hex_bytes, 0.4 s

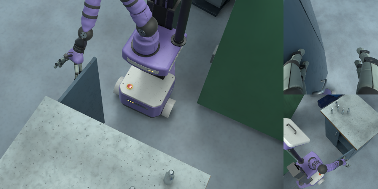R -325 1668 1005, -41 78 -47, -76 0 65, 126, tips 18 -74 147, 18 74 146, -18 74 147, -18 -71 148. Camera 2508, 3 88 47, 100 -4 0

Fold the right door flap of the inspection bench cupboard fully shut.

8643FBA488628557A20008007F18008008008008008008008007E7800
